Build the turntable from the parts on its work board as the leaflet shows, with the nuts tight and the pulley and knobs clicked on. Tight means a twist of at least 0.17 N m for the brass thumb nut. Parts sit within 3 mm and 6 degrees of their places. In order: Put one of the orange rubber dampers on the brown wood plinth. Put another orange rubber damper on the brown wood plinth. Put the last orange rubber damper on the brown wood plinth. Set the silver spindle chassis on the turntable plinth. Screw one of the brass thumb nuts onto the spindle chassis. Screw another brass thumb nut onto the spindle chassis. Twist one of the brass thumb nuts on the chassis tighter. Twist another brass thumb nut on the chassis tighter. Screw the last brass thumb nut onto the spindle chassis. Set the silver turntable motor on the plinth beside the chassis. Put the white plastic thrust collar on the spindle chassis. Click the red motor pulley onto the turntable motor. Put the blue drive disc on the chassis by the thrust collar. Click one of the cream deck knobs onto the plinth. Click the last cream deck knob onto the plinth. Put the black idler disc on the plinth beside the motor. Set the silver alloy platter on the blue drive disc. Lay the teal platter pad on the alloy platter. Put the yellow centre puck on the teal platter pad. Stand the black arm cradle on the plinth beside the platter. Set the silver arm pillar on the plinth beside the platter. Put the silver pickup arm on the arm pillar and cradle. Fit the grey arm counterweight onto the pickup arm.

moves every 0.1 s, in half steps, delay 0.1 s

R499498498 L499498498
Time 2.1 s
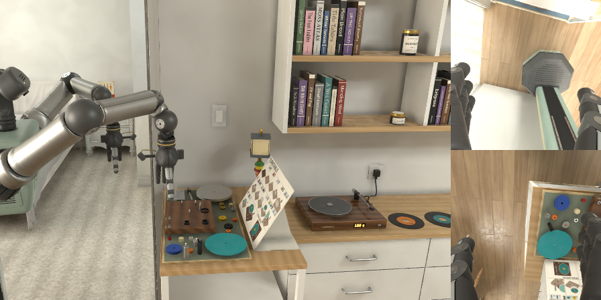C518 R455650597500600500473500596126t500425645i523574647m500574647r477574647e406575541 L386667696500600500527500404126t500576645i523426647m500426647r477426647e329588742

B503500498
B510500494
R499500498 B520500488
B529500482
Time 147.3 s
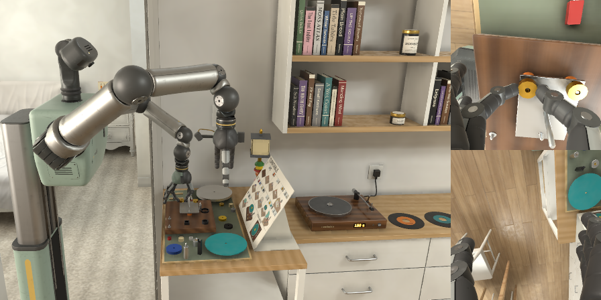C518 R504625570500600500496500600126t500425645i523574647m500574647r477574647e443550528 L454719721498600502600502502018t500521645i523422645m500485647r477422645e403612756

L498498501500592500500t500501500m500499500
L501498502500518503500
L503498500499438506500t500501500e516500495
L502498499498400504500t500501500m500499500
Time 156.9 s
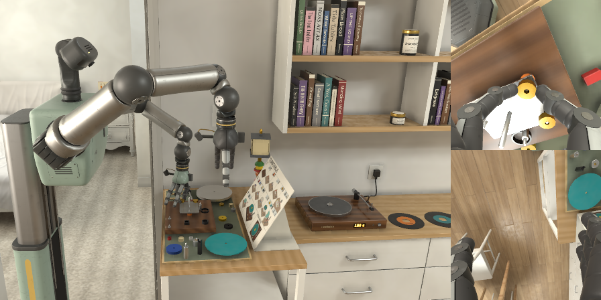C518 R504625570500600500496500600126t500425645i523574647m500574647r477574647e443550528 L455719721497600496552505585019t500520644i523401632m500484645r477401632e400612757

L498498497500608500500t500490497i500506505r500506505
L498496497500608500500t500490497i500507505m500513496r500507505
L498498497500606500500i500507504r500507504e515496496
L499498498502608499500t500492498i500504503m500510497r500504503
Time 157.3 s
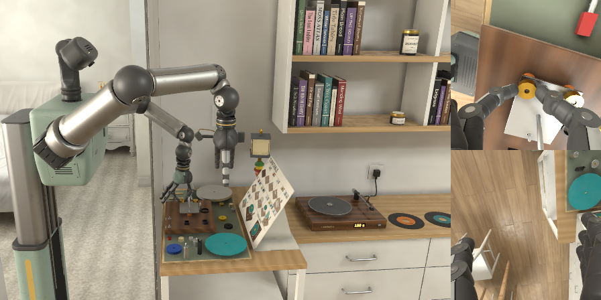C518 R504625570500600500496500600126t500425645i523574647m500574647r477574647e443550528 L455719721495600499597505522018t500520644i523408638m500484645r477408638e403612756

L499496498502608499500t500498499i500498499m500503499r500498499
L497496500500592500500t500501500i500495497m500500499r500495497
L497496500500518500500
L499496498500438500500t500501500m500500499e504496499
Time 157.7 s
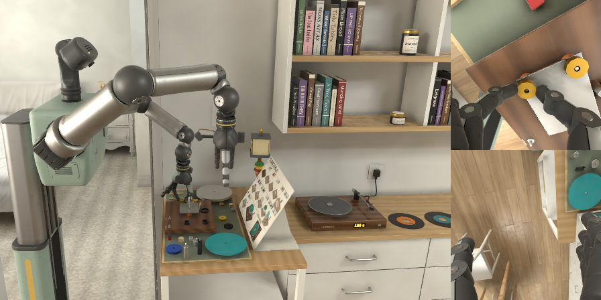C518 R504625570500600500496500600126t500425645i523574647m500574647r477574647e443550528 L455719722496600502590505456021t500521645i523408638m500483646r477408638e404612756

L499498498500402500500t500501500m500499500
L499498498500394500500t500502500
L498498497500394500500m500499500
L499498498500392500500
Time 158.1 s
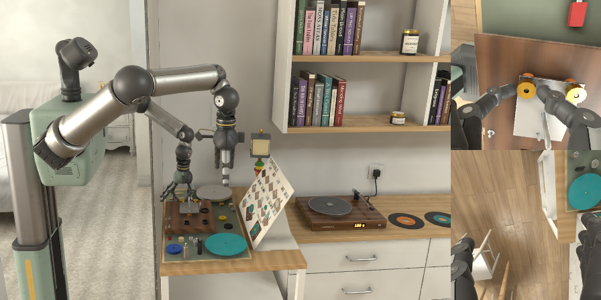C518 R504625570500600500496500600126t500425645i523574647m500574647r477574647e443550528 L455719721495600499597505526024t500523645i523406637m500481646r477406637e403612756

L500498497500394500500i500497497m500498500r500497497
L500498497500392500500i500494495m500498501r500494495
L498498497500394500500i500494495m500498501r500494495e493494503
L496496498500392500500t500499500i500493494m500500501r500493494
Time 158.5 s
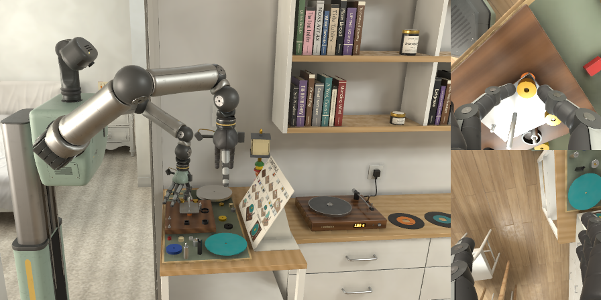C518 R504625570500600500496500600126t500425645i523574647m500574647r477574647e443550528 L455719721497600496548505587026t500523645i523403634m500479646r477403634e401612757

L499496498502394499500t500500501m500500501
L499498498500408500500t500496499i500499499m500505498r500499499
L499500498500482500500t500499500i500499499m500501500r500499499
L499498498500562500500m500501500
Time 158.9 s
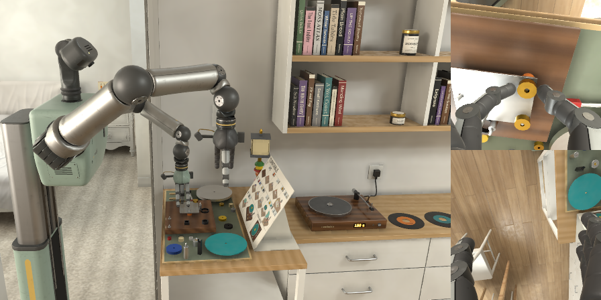C518 R504625570500600500496500600126t500425645i523574647m500574647r477574647e443550528 L455719721501600495483505598023t500522645i523398630m500481646r477398630e398612758

L498498497500600500500t500496499i500501501m500506499r500501501
L498498497500608500500t500491498i500504504m500512496r500504504
L499498498500606500500t500489496i500506505m500515494r500506505
L499498498500606500500t500490497i500506505m500513495r500506505e519494495
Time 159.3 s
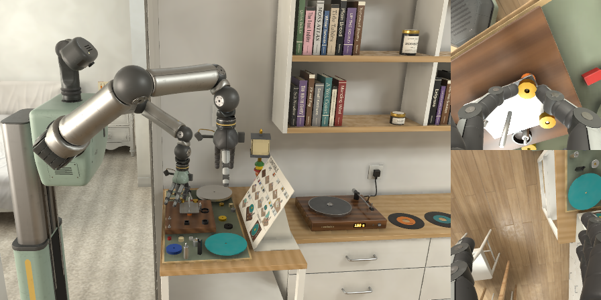C518 R504625570500600500496500600126t500425645i523574647m500574647r477574647e443550528 L455719721497600496553505585019t500520644i523400631m500484646r477400631e400612757

L499498498500606500500i500506505r500506505
L499496498502608499500t500492498i500507505m500512496r500507505
L499498498502608499500m500511497
L499498498500608500500t500495498m500508497
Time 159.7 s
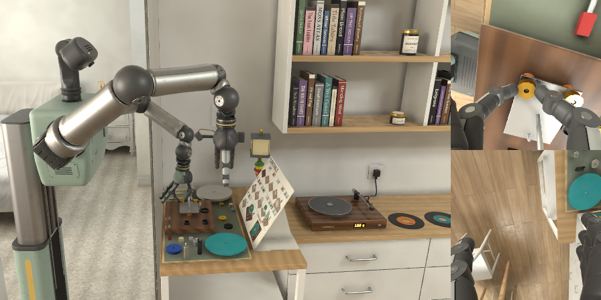C518 R504625570500600500496500600126t500425645i523574647m500574647r477574647e443550528 L455719721495600499598505521018t500520644i523408638m500484646r477408638e403612756

L497498500500606500500t500498499i500498498m500503499r500497498
L497498500500592500500t500501500i500495497m500500499r500495497
L499498498500518500500i500496498e504498499
L498498497500438500500t500501500i500498499m500499500
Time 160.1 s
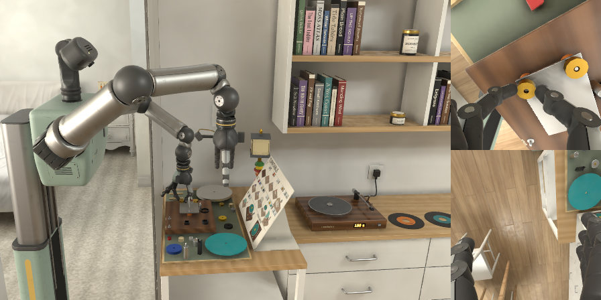C518 R504625570500600500496500600126t500425645i523574647m500574647r477574647e443550528 L455719722495600502589505456021t500521645i523406636m500482646r477406636e404612756

L498498497500400500500t500501500
L496498498500394500500t500502500m500499500
L498498497500394500500t500502500e494500502
L498498497500394500500
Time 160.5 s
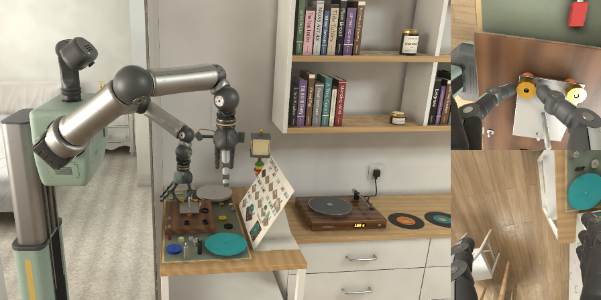C518 R504625570500600500496500600126t500425645i523574647m500574647r477574647e443550528 L455719721495600499597505525024t500522645i523405636m500481646r477405636e403612756

L500496497500392500500
L499498498500392500500i500497497m500498500r500497497
L499498498500392500500i500496496r500496497
L499496498500394500500t500499500i500492493m500500501r500493494e493494503
